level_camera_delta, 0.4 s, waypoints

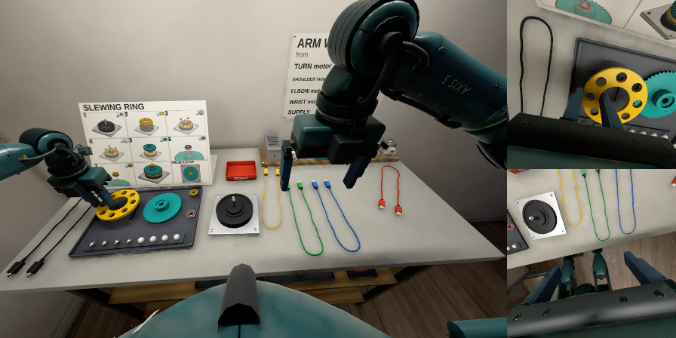R 116 225 220, 0 100 0, 100 0 6, 110. L -452 417 321, 0 100 0, 100 0 7, 30. Base. Camera 481, 0 66 75, 100 0 0

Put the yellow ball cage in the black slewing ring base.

R500500500 L648449502500506500490 B500500500
